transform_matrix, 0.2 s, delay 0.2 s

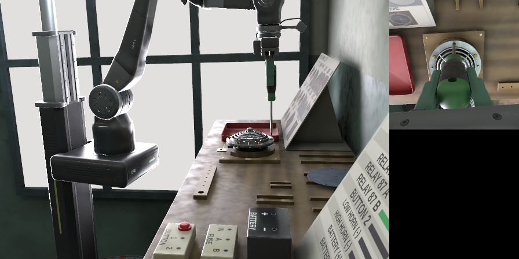R 620 -38 222, 1 1 -100, 25 -97 0, 31. Base. Camera 893 -1253 378, -38 90 -23, 93 38 -4
matrix: 0.967 0.254 0.014 0.620 0.254 -0.967 0.006 -0.038 0.015 -0.002 -1.000 0.222; gripper: 0.031
base: 0.000 0.000 0.000

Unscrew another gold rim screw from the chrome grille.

matrix: 0.953 0.303 -0.004 0.623 0.303 -0.953 0.002 -0.038 -0.003 -0.003 -1.000 0.221; gripper: 0.021
